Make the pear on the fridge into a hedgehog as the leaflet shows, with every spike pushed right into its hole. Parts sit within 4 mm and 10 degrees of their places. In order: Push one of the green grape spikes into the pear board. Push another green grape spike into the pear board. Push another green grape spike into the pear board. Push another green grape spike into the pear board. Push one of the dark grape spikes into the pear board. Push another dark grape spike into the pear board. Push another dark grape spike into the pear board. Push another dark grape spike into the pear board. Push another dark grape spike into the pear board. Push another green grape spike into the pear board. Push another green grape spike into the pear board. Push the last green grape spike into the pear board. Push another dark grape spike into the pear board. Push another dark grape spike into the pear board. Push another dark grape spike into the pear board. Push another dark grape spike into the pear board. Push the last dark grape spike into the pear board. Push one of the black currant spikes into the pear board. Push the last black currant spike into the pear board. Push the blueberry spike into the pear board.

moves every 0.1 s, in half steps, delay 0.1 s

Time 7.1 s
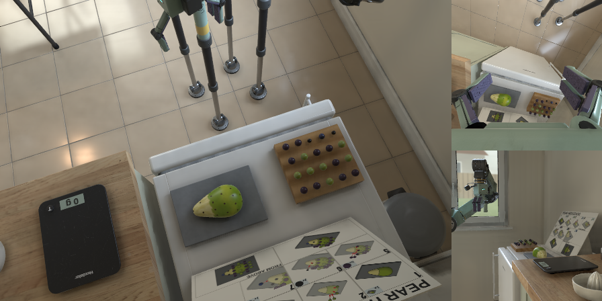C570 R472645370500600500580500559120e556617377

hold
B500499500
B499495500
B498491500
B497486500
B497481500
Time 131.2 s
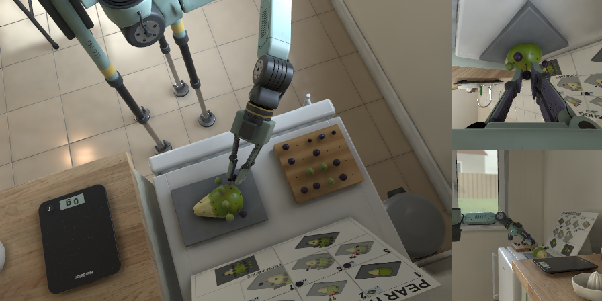C570 R495690304466556424588492454016e515660440

R498504498
R498504498
R498506498498500502500
R500508498496500502500
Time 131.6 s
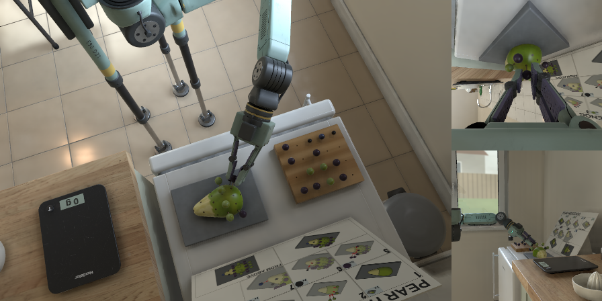C570 R495691303466555424588492454016e515660440

R500508496496502502500
R498508496
R498508494
R498508494
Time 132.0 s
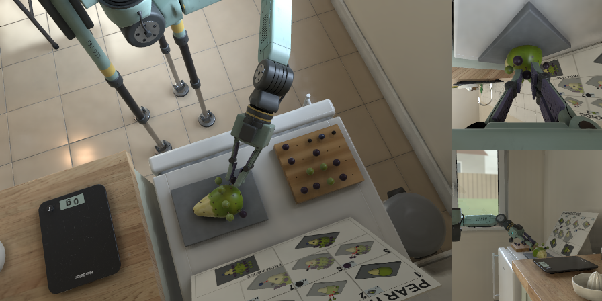C570 R495692302464553423588492453016e515664440

R498508494500498500500
R498508494
R498508494500500500500
R498506494
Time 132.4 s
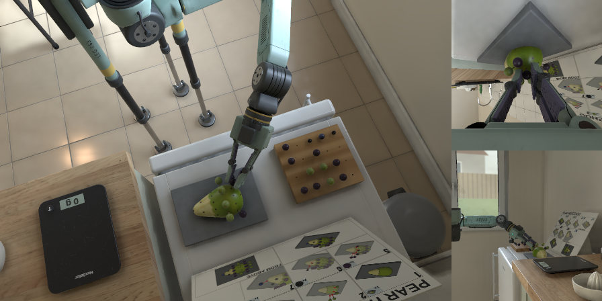C570 R494694302465553423588492454016e515663439

R498506494
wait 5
R498504496
R498504498
R500502498
hold
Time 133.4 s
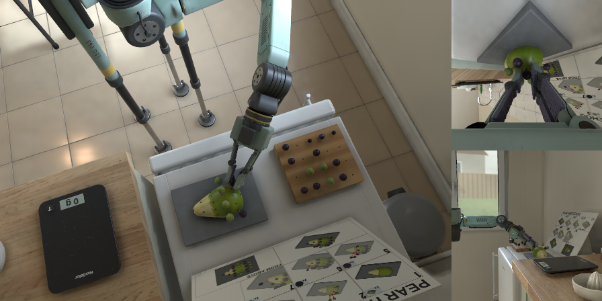C570 R494694301464553423588492454016e515664439

hold
hold
R500502500
hold
hold
R500502500500500500514
R500502500500500500509
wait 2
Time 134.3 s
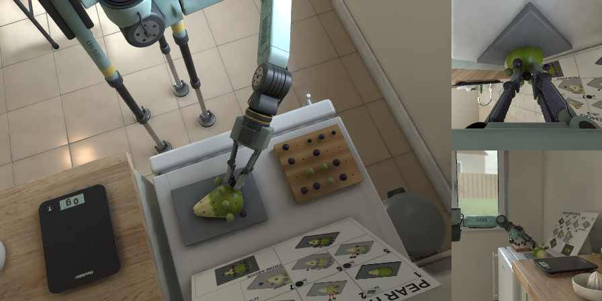C570 R494694301464552423588492454022e515664439

hold
R500498502
R502496506
R506494510
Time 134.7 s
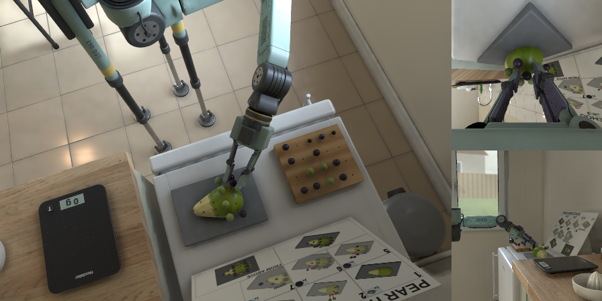C570 R494694302464553423588492454025e515664439

R507492514
R507490514
R505492512e495508512
R504494510
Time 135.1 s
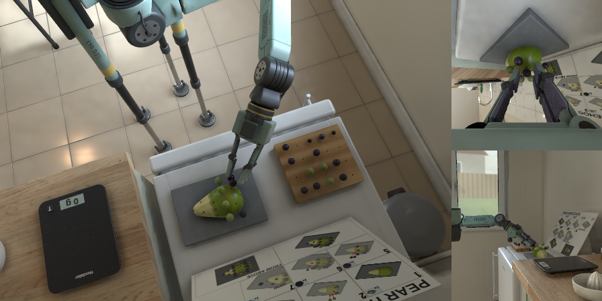C570 R496692305465553423588491454025e514664442

R504498506
R502500502
hold
hold
R502496504502500500500
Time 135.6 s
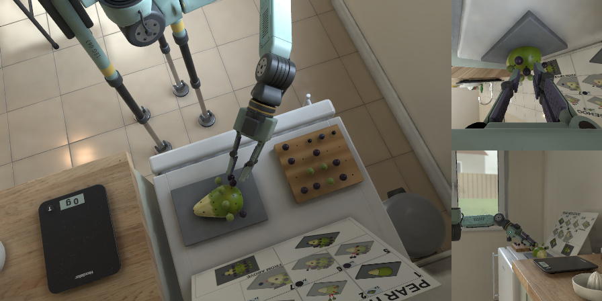C570 R496691306464553423588492454025e513665443

R508492510506498500500
R517484519510496500500
R529480523516494499500
R547480522524492499500
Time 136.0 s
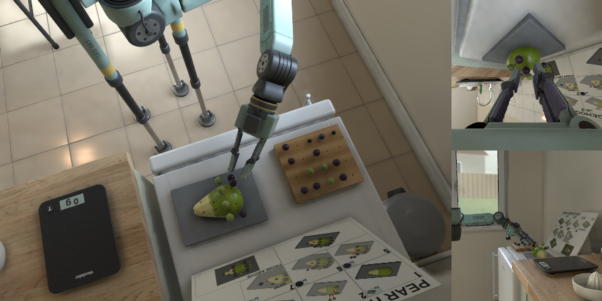C570 R498689308465556424589494455025e513662444

R559482519530490499500
R563488515530490499500e503442472
R570494511530488497500
R570500507530486497500
